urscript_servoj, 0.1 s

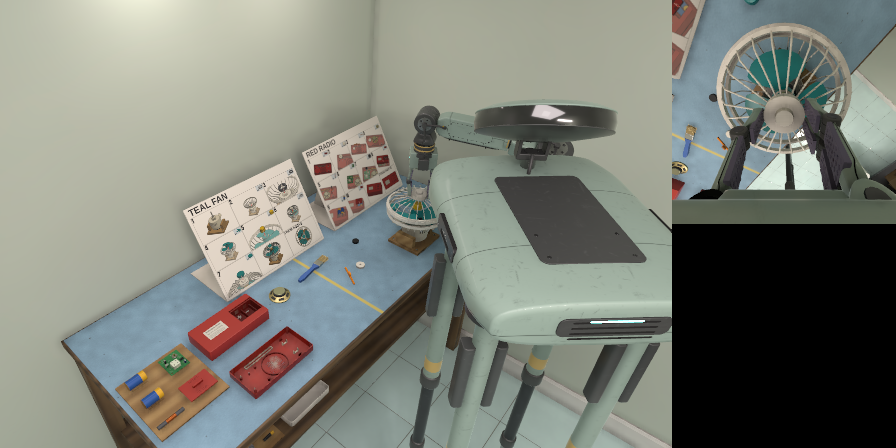R joints 47 113 -76 111 -64 95 76, 641 103 203, 0 0 -100, -13 -99 0, 50. Torso joints 621. Base. Camera -704 413 1043, 81 -2 -58, -3 -100 0
servoj([0.8132, 1.9683, -1.3233, 1.9316, -1.1134, 1.6497, 1.3195])
rq_move(148)
set_torso([0.621])
set_base([0.000, 0.000, 0.0000])

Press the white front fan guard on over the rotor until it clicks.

servoj([0.8145, 1.9627, -1.3282, 1.9350, -1.1173, 1.6440, 1.3196])
rq_move(165)
set_base([0.000, 0.000, 0.0001])
